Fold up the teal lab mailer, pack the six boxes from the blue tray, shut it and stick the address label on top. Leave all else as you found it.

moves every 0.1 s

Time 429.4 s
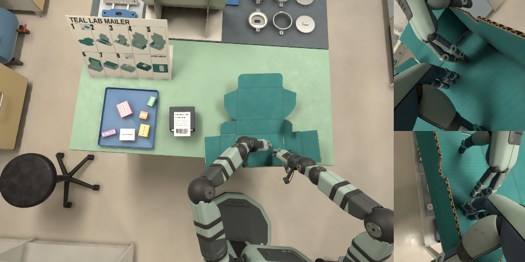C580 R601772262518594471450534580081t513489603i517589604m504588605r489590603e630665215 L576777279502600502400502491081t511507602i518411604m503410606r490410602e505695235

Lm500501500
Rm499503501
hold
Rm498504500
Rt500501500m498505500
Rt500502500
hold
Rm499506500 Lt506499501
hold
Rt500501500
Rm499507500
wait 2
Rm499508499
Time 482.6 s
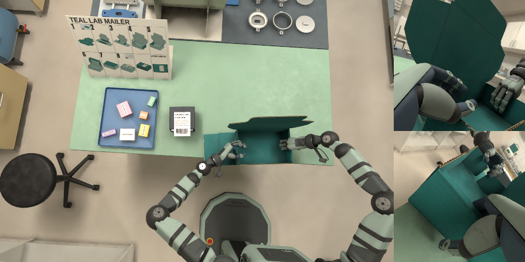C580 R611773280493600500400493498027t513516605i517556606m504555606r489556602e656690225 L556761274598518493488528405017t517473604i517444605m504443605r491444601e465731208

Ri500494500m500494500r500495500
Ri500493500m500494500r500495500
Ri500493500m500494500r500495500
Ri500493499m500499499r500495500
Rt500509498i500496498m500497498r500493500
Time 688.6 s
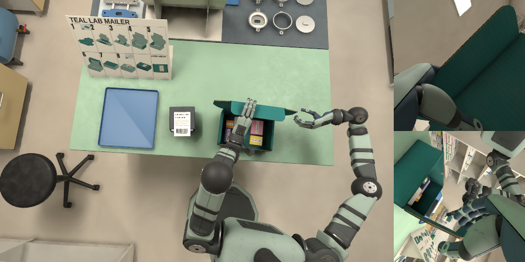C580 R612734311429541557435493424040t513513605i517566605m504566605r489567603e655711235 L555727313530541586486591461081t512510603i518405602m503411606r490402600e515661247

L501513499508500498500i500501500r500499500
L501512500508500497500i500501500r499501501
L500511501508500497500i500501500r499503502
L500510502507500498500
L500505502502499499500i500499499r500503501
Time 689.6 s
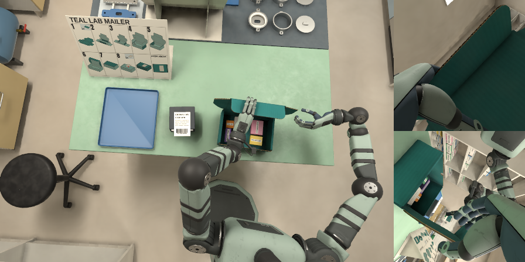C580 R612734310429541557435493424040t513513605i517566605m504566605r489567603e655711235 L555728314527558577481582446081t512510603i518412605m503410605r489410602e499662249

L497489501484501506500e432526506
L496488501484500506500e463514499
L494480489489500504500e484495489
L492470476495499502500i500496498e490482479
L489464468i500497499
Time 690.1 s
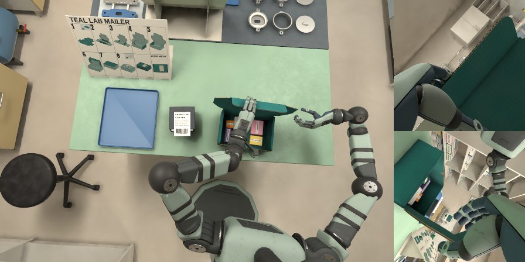C580 R612734311429541557435493424040t513513605i517566605m504566605r489567603e655710235 L552718309523573564476568431081t512510603i518413605m503410605r489410602e478665246

L488464467i500498499
L492475477
L497490491
L500499499
hold
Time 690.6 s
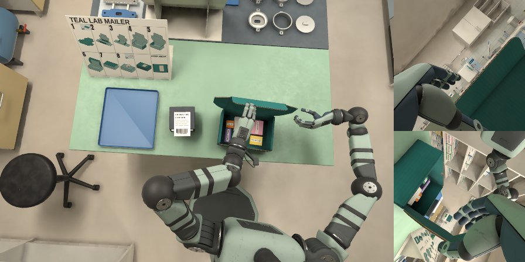C580 R612734311429541557435493424040t513513605i517566605m504566605r489567603e655711235 L549710302522573564476568431081t512510603i518414605m503410605r489410602e476659236

L499499499t500495501i500499500m500501500r500501500
L492496497504506503500t500491501i500503500m500505500r500504500
L484493497508512506500t500489501i500506500m500508500r500507500
L477494500511515507500t500489500i500509500m500510500r500509500
L475495504513515507500t500490500i500509500m500510500r500510500
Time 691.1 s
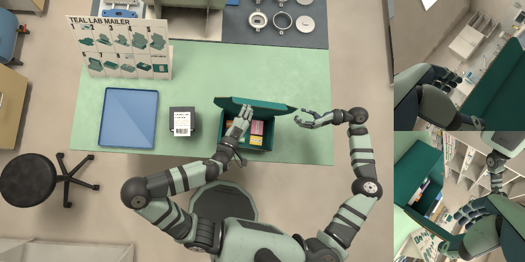C580 R612734310429541557435493424040t513513605i517566605m504566605r489567603e655711235 L544708302527568568460572444063t513497605i518423606m503420605r489419602e458671235

L476496507513515506500t500489500i500510500m500511500r500511500
L478495507513515506500t500494500i500510500m500511500r500511500
L475498510517519509500i500499500m500501500r500506500
L468502514522524512500t500493500i500501500m500500499r500505500
L461508518524527513500t500499500i500503500m500502500r500501500
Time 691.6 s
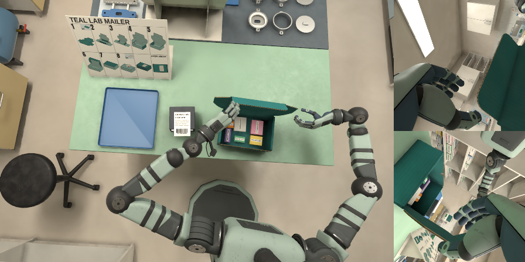C580 R612734310429541557435493424040t513513605i517566605m504566605r489567603e655711235 L530707308543552574435575485045t513487605i518430606m503428605r489432602e438699227

L461512519525529514500t500499500i500503500m500505500r500503500
L464517519524529515500i500503500m500505500
L468521518523529516500t500497500m500500499
L472526516523530518500t500501500m500501500
L476530515523530519500t500501500
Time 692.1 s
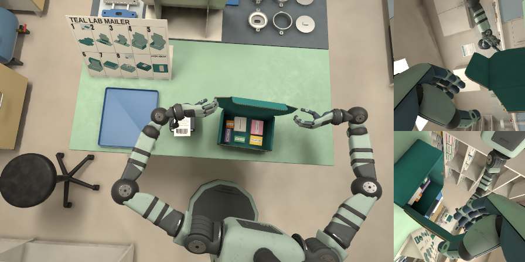C580 R612734311429541557435493424040t513513605i517566605m504566605r489567603e655711235 L513718318568537563428547551041t513487605i518434606m503433605r489434602e441701234

L483534514522530519500t500501500m500502501
L491537513521530518500
L500535511518527515500m500501500e541531544
L509527508515522512500e538520534
L511513503510514507500e528510522
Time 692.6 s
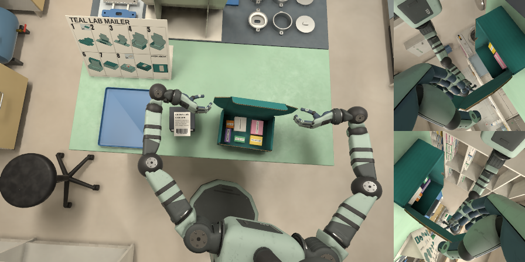C580 R612734311429541557435493424040t513513605i517566605m504566605r489567603e655711235 L511734324583539540454506588040t513487605i518434606m503434605r489434602e459712255

hold
L502499498
hold
hold
hold
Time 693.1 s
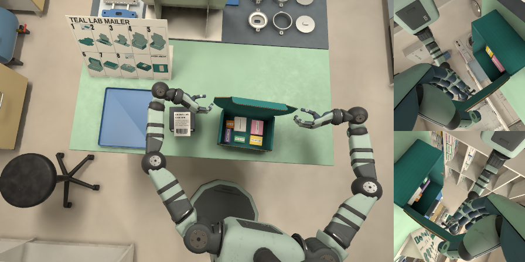C580 R612734311429541557435493424040t513513605i517566605m504566605r489567603e655710235 L512735324583540539456505589040t513487605i518434606m503434605r489434602e462713258

L502499498
L503499498
hold
L502498498
hold
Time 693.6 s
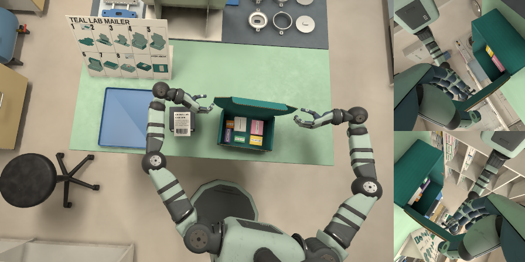C580 R612734311429541557435493424040t513513605i517566605m504566605r489567603e655711235 L513734324583540539456505589040t513487605i518434606m503434605r489434602e462712258

hold
R499501500501501499500 L507503501
R497504502502502499500 L515506504
R490508507 L521509505
R483511511 L523510506
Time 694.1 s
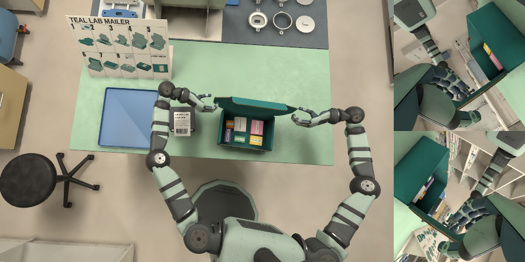C580 R609736313430541559434495425040t513513605i517566605m504566605r489567603e654711236 L519737326583540539456505590040t513487605i518434606m503434605r489434602e465713260

R477511513 L525510506
R475511512 L524510505
R478509509 L521508503
R482507505501502500500 L517506501500499501500
R487503499501508500500e507483495 L512502496500492501500
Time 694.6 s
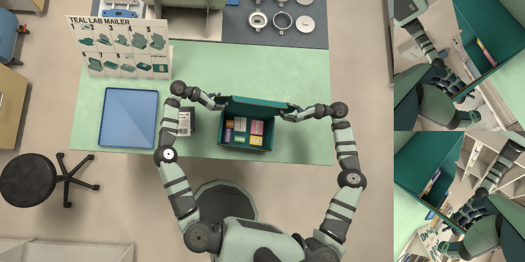C580 R598742319431540561432496426040t513513605i517566605m504566605r489567603e645714241 L530742329582540540454504589040t513487605i518434606m503434605r489434602e472715263

R492500493500515499500 L507499491500485501500e478467487
R497498488500521499500 L503497488500479500500e475452479
R497498487500525499500 L502497487500476501500e480448476
R496499488500529499500 L503498487500472501500e486449475
R493500489500534498500 L505499487500467502500e491452473
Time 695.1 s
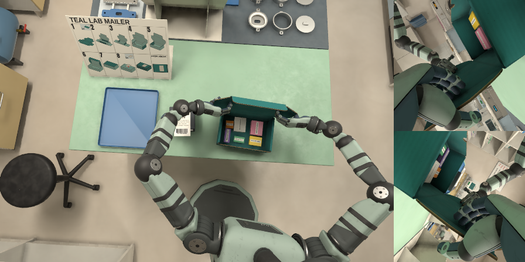C580 R596741316463541583408497461041t513512605i517566605m504566605r489567602e652688231 L530742325558541570422504562042t513488605i518434606m503434605r489434602e461692253

R490500489500537498500r500499500 L507500486500463502500e495459475
R485500489499537497500 L513500485500463502500
R481500491499535497500t500502500r500499499 L518500486500465502500t500498500
R476501496499532498500e463478508 L523500491499468502500t500497500
R475501502500529499500e454483514 L526501496499471502500
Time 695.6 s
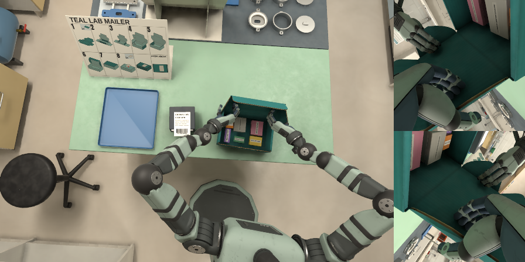C580 R591741312515543589401501516041t512512604i517566605m504566605r490566602e643671227 L535742320509543590401500510042t512489604i518434606m503434605r489434602e464675245

R476501508500527499500t500503500r500500501e444487517 L527501502500472502500t500497500
R479500510501524499500e444493517 L525501504500476501500t501497500
R490498504501508500500e479499507 L512499501500493499500
R503498495500488501500t501502500r500501500 L497498496500513498500r500499500
R511498490499476502500t501504500 L487498493500524498500t501496500
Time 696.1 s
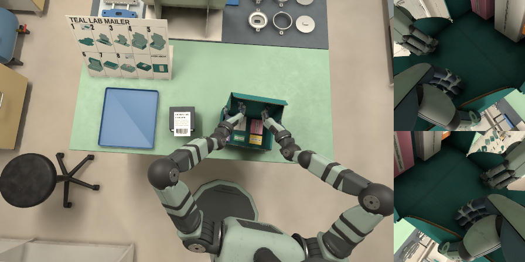C580 R587742314531542585406502533040t512513605i517566605m504566605r490566602e629667231 L540742321493543590400499493040t512487605i518434606m503434605r489434602e477669248

R515497490500469503500 L482497495501531498500
R520497493500463503500 L479497499501537498500e474516495
R524494489501463503500 L475494495501536498500e483512497
R526490480501468502500t500500499 L472490487501532499500t500501500
R526483468501476502500t500499500 L469484475500524499500t500502500
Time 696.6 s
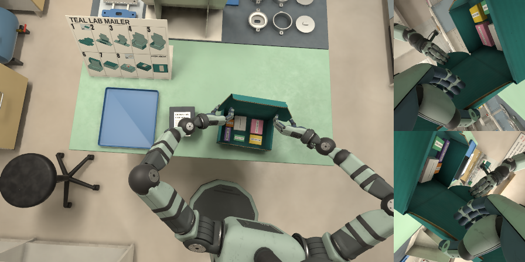C580 R596739307478542588403498476038t513515604i517566605m504566605r490566602e652675223 L529739316545542579413502549038t513485605i518434606m503434605r489434602e461676244

R524477457500484501500t500498500 L465479463500516500500
R517481462500491501500 L474481467500509500500
R508490479 L488489482
R502499497499498500500
hold
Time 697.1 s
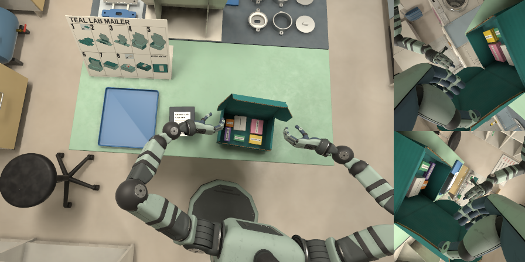C580 R601733295467541585406497465040t513513604i517566605m504566605r490566602e659672212 L521733306554541573419502559040t513486605i518434606m503434605r489434602e453675234

R500501502
L500499498
hold
hold
R501499498e503503498 L499499498
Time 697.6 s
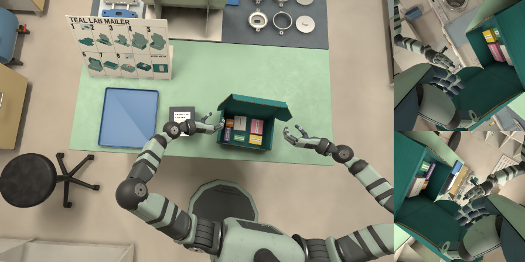C580 R601733295467542585406497465040t513513604i517566605m504566605r490566602e659672212 L520733306554542573419502558040t513486605i518434606m503434605r489434602e454675234

R502499498 L499499498
hold
L500498498
R500499498
hold
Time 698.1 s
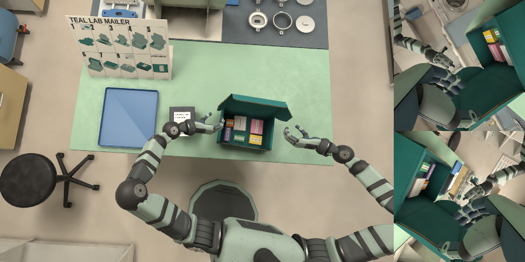C580 R601733295467542585406497465040t513513604i517566605m504566605r490566602e660673211 L520733306554542573419503558040t513486605i518434606m503434605r489434602e453675234

R504499497496502502500t500496500i500503500m500504500r500503500 L495498498495498499500t500504500i500497500m500497500r500497500
R510499494488506505500t500494500i500506500m500506500r500506500 L487495497487495498500t500507500i500494500m500494500r500494500
R518501492480510508500 L477494499479492497500
R524505492473513510500 L469495504471490497500
R528508499469515512500t500498500 L468499512467490497500t500501500
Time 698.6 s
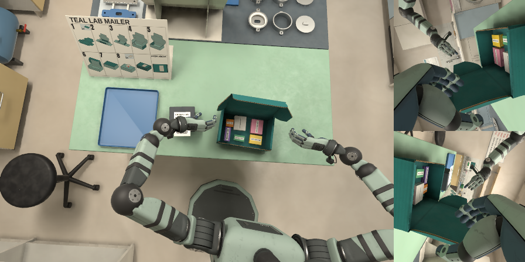C580 R608734292472559575404480480051t513508604i517571605m504571605r490572602e663673206 L511732306549559564414520546052t513493605i518428606m503429605r489428602e450676230

R529507510467516512500 L472503523466490496500
R525504520467516512500 L478505532465489496500
R520498527467516513500 L484505537465488497500
R513492531467516514500 L491500538465486497500
R506488532468516514500 L498493537464485497500
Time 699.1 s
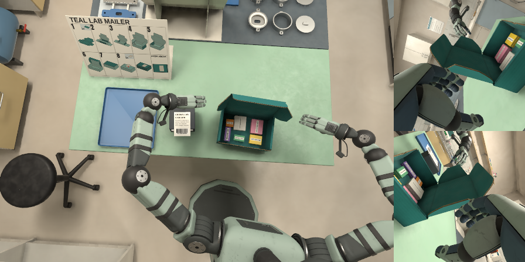C580 R620735303469589534415458531052t513507604i517572605m504571605r490572602e663679213 L501735323543588522410543502052t513493605i518428606m503429605r489428602e452689244

R498487531467516515500 L509488532463484497500
R491488530467515516500 L522487522463483496500
R484491526467515516500 L532491512464482496500
R477495520467515516500 L536497505464482496500
R474498512470514514500 L534503500467484496500
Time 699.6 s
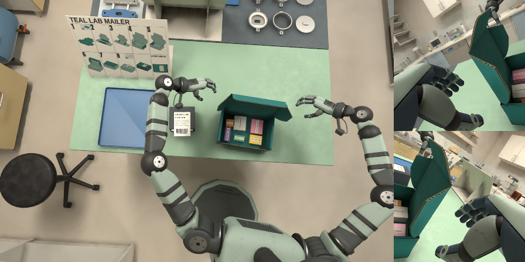C580 R612731316447584492440469574052t513507604i517572605m504571605r490572602e655689229 L514731331549584476420531448052t513493605i518428606m503429605r489428602e465696257

R477502505475511511500 L528505498473488496500
R484502501484508507500 L519505498482492497500
R492502499492504504500 L509501498492496499500
hold
hold
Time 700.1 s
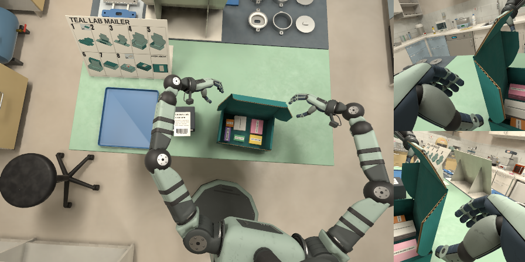C580 R606732317438576481450480584052t513507604i517572605m504571605r490572602e653692232 L521733330554576463427520435052t513493605i518428606m503429605r489428602e468697259

hold
hold
L500500499
R501500500 L501501500
R501501501
hold
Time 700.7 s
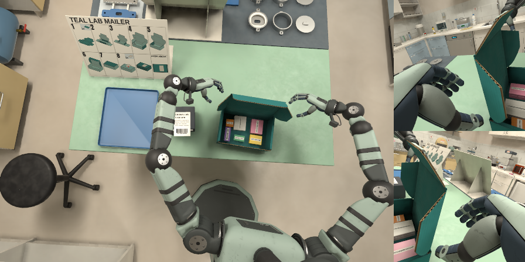C580 R607733317438576481450480584052t513507604i517572605m504571605r490572602e652693233 L521733331554576464427521435052t513493605i518428606m503429605r489428602e469697259

L500499499
hold
hold
R493499498 L507499495
R484499498 L516499492
R477500497 L522499489
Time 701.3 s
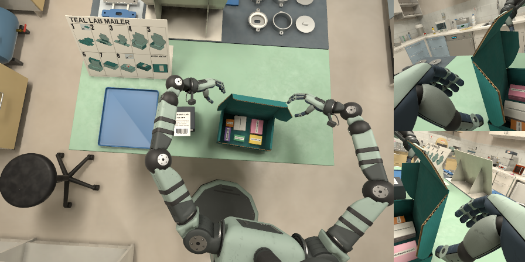C580 R604732317438576481450480584052t513507604i517572605m504571605r490572602e652692233 L524733330554576464427521435052t513493605i518428606m503429605r489428602e468696259

R474500497 L524500488
R475499495 L523499486
R476498491 L521498484
R478499487502501500500 L518497481501500500500
R480500485504502499500t501501500 L516499480503499499500
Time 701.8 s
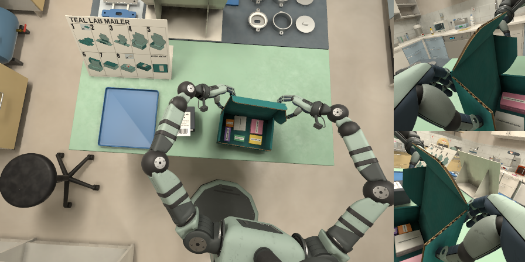C580 R592732316438576482450480584053t512506604i517572605m504571605r490572602e650688233 L534733324554576464427521435053t512494605i518428606m503429605r489428602e466692256

R484503482507503499500e510494490 L511503478507496498500e482499487
R489507478511505499500 L505507476511494498500t501495500m500501500r500503500e474503482
R493510476514506499500t502503500 L501510475514494498500t501491500i500503500m500502500r500505500e472505479
R496512477516506498500 L499511476516494498500e475506479
R497513479517505497500t502503500 L498513479517495498500i500505500m500503500r500503500
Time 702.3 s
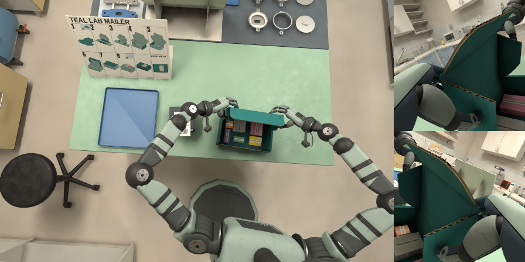C580 R586735306439579500456466583053t512506604i517572605m504571605r490572602e658685224 L537736313558579482433534434049t512491604i518428606m503430605r489432602e453692246

R497513481517505497500i501499500 L498514481517495499500t500495500m500503500r500503500
R497514482516504496500i501498500 L498515482517496499500t500497500r500503500
R497515483517504496500 L498515483517497499500t500498500i500503500
R498517483518503495500t501502501i500498500 L497517483518497500500t500499500i500502500
R499519483519502493500 L497520483520497502500t501500500
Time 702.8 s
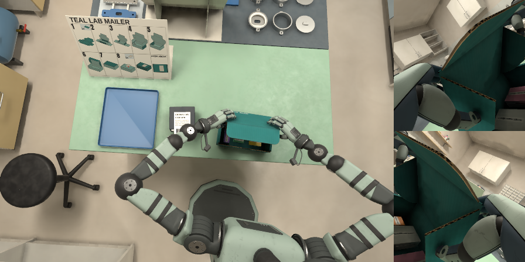C580 R584743297447578533459443571052t513507604i518572605m504571605r490572602e664689219 L536744304561578514439557445045t512488605i518429606m503433605r489436602e444699237

R499518484512501488500 L498519484516499509500i500501500
R498513487502499481500 L499514487507501518500t501501500
R498508490492498478500t502502500i499498500 L500508490498502523500m500499500
R499507492486499479500t501501500r500499500 L500507492492501524500
R500506494484500482500t501505500i500496500m500498500r500495500 L499506494489501522500
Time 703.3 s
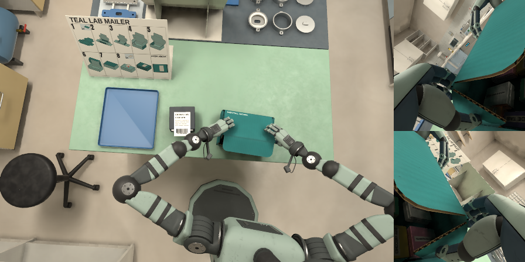C580 R584750292469589534443454568052t512507605i517572605m504571605r490572602e658680220 L534751299540589523425546452048t511491604i517429606m503432605r489436602e445694236

R501504496484500485500t501506500i500495500r500494500 L499504496489500519500
R506496500490501491500t501506500i500495500m500497500r500495500 L495496502
R514485505499501499500t500505499i500496500m500499500r500503500 L490485509500500501500t500503500i500500499m500496500r500492500e498498497
R520477510505500504500t500496499i500501500m500502500r500505500 L485477514503500495500i500499500e490507492
R522476512506500505500t499494500i500504500r500505500 L484476517504500494500e491507492
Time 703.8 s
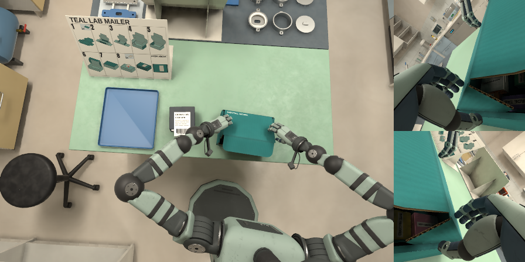C580 R589747293482596521438472574044t513513604i517569605m504569605r490570602e654672218 L530747301524596515419528449050t512492605i518429605m503429605r489430602e448687237

R522477514506500505500 L484476519504500494500m500499500
R522478515506500505500t500497500i500501500 L484478520504500494500
R516483511504500504500 L488483515503500495500
R508492505 L494492507502500498500
hold
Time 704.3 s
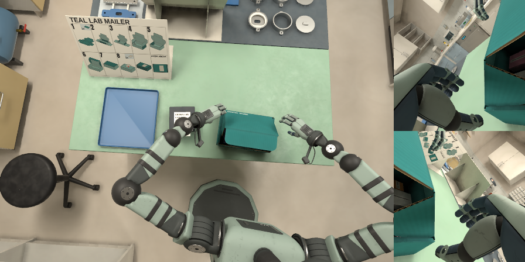C580 R598738299476593529441463571052t513507604i518572605m504571605r490572602e659674213 L524738310532593520421538451052t512493605i518428606m503428605r489428602e445689234

hold
R501501499500499500500 L500497498500499500500
R506507506500497499500t500497500i500503500m500504500r500503500 L495488497500496500500t500504500i500496500m500496500r500496500
R510515515500493498500t500493500i500507500m500507500r500507500 L492476494501492500500t500506500i500495500m500494500r500495500
R504528524500486495500t500490500i500510500m500510500r500510500 L507467485501485501500t500505500
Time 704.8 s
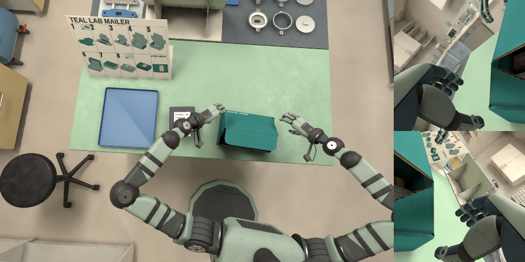C580 R600741302476593527437464568058t512504604i518575605m503575605r490575602e659676216 L522734309531593522424538447058t512496605i518425606m503425605r489425602e444688232

R494538531500480493500t500489500i500510500m500511500r500510500 L527463476501477501500m500498500r500498500
R486542535500477492500t500489499i500508500m500511500r500509500 L542466471501473501500
R482540535500477493500i500507499m500508500r500507500 L548472470502474500500
R480533531499478494500r500505500 L546480472501477500500e556442507
R479527527499480494500 L541485475501479499500e561454510
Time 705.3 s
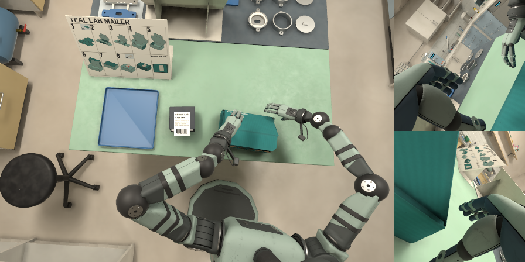C580 R593761319479596517411474538081t512490603i518589604m503589605r489589602e642693240 L540718297517592535453539421063t512499605i518424606m503423605r489423602e459665230

R478522520500483495500 L539488476501480498500e568462512
R476518507500486496500 L543492474500479497500e584463504
R478514496500489497500 L547495474500479497500e595466493
R487508488500494498500 L541506481500484498500e581482493
R495502485 L530514490500491499500e557497501
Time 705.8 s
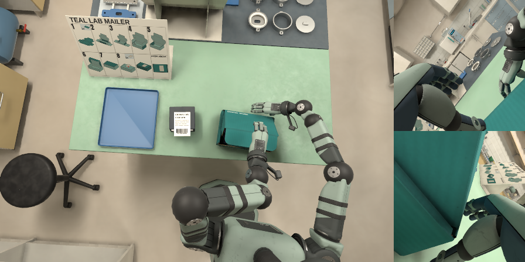C580 R583770322482598511403481516081t512490603i518589604m503590605r489590602e628705248 L561715285507591540484541410063t512499605i518424606m503423605r489423602e500648229

R498499490 L514513497
L503505500
L498501500
hold
hold
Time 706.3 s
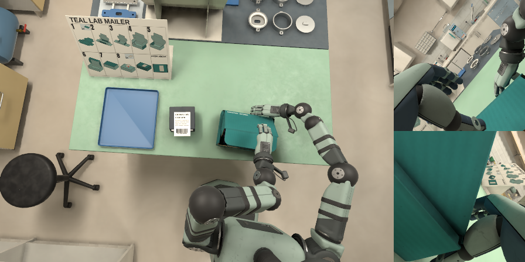C580 R582770320483598511403481517081t512490603i518589604m503590605r489590602e630703247 L565719285506591540486540410063t512499605i518424606m503423605r489423602e507648230

hold
R500498499
R500498499
hold
hold
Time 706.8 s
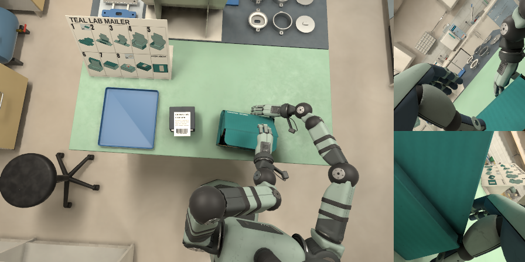C580 R583770320483598511403481517081t512490603i518589604m503590605r489590602e630703247 L565719285506591540486540410063t512499605i518424606m503423605r489423602e507648230

hold
L499515499499500500500
L498529499497501501500
L498531498496501501500
L499524497496500500500
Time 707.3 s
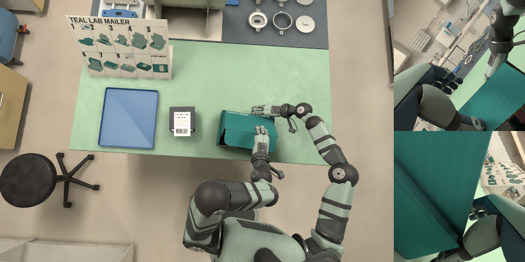C580 R583770320483598511403481517081t512490603i518589604m503590605r489590602e630703247 L564728285506593537485537408063t513499605i518423606m503423605r489423602e510650234

L499520496497500500500
L499519497
L499520500
L500519503t500499500
L501517506
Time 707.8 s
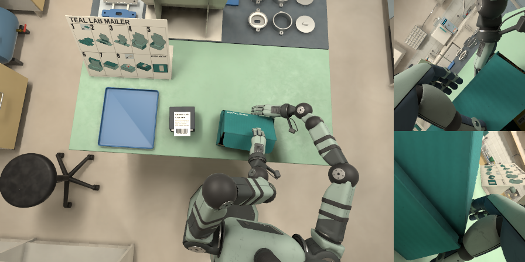C580 R583770320483598511403481517081t512490603i518589604m503590605r489590602e630703247 L564739284505594534485534407065t512500604i518424606m503423605r489423602e515654238

L501515507
L500514508t501497500
L500512509
L501511507t501495501e503511513
Rt501499500 L501511504
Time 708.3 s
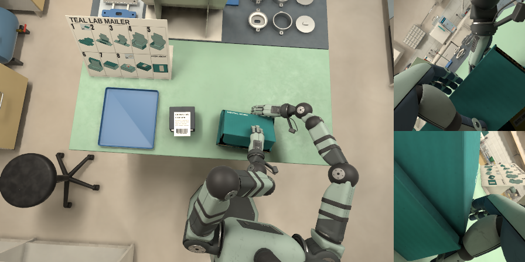C580 R583770320483598511403481517081t512490603i517589604m503590605r489590602e630703247 L565746288505594534485534407066t512501604i518423606m503423605r489423602e518659243

L500511500t500494501
L499510498
L499506497t501493501
hold
Ri501500500 Lt501493501
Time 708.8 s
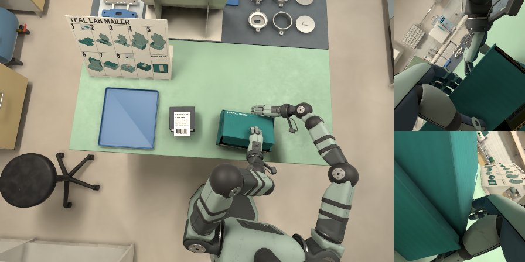C580 R583770320483598511403481517081t512489603i517589604m503590605r489590602e630703247 L565749288505594534485534407064t512500605i518423606m503423605r489423602e521661245

hold
L500501501500500500500
L500502503497499500500t501496500i500499500r500501500
Rt501500500 L500504505495499500500t501494500i500502500m500502500r500504500
Ri500501500 L500507504493500501500t501493500i500504500r500505500
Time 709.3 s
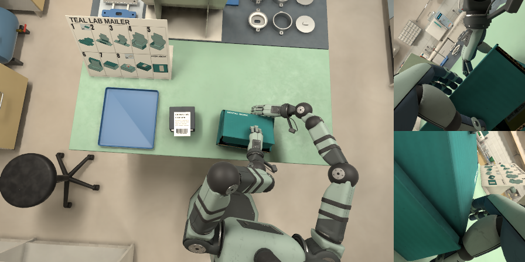C580 R583770320483598511403481517081t513489603i518589604m503590605r489590602e630703247 L565750289505596529485530406064t512500604i518423606m503423605r489425602e519661246

Rt501500500 L500509502492500501500
L499509499491500502500i500502500r501500500
L499509497491500502500r501500500
L499508494489500502500t500494501i500499500m500501500r500501500
L498507490486500501500t500496501i500498500r499500500
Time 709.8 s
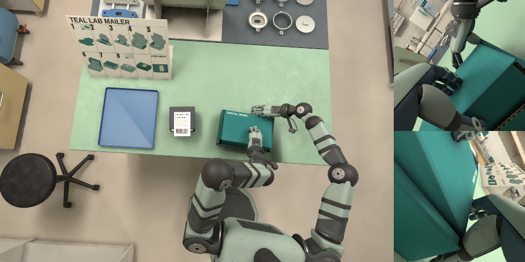C580 R583770320483598511403481517081t513490603i517589604m503590605r489590602e630703247 L565754287502599514485514402064t513499605i518424605m503421605r490427602e515663249

L497508487487500501500
L497509484489500501500t500497500i500502500r500501500
Rt499500500 L497510482491500502500t500494500i500504500m500505500r500496500
L498511483493500501500t500492500i500505500m500506500r500501500
L498508488495500501500m500505501r500497500
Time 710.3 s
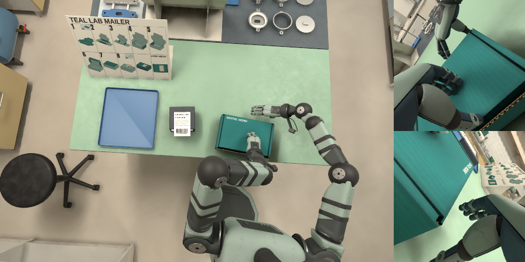C580 R583770320483598511403481517081t513489603i518588604m503590605r489590602e630702247 L564758280500600499485499401053t513491605i517426605m503424604r489426602e512664250

L499501494t500506499i500497500m500501500r500497500
L499489496i500496500m500500501
L499477497
L499478498i500499500
hold
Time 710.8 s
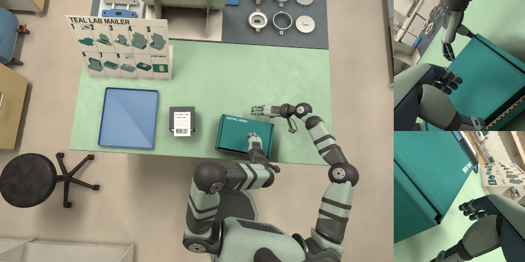C580 R582770320483598511403481517081t513489603i518588604m503590605r489590602e630702247 L564752279499600497485497401062t513498604i518423605m504423606r489423602e509660247

hold
L500500500
hold
hold
R510491496 L488492503502502499500t500495500i500504500m500503500r500503500
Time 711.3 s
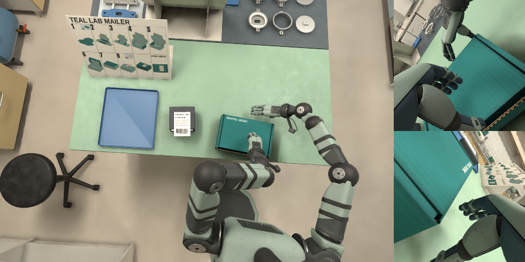C580 R583770320483598511403481517081t513489603i518588604m503590605r489590602e630702247 L563751279499600497485497401062t513498604i518423605m504423606r489423602e509660247

R524482493 L474487509504504498500t500491500i500507500m500507500r500507500e462500500
R540479490500504499500 L457489517507508496500t500488500i500510500m500510500r500509500e437508501
R550482487499507499500 L445495522509512495500t500494500i500510500m500511500r500510500e417520500
R555485485499509499500 L438497525510513494500t500496500i500505500m500505499r500505500
R557487484499509498500 L437496526510513494500t500501500i500501500m500501499r500504500
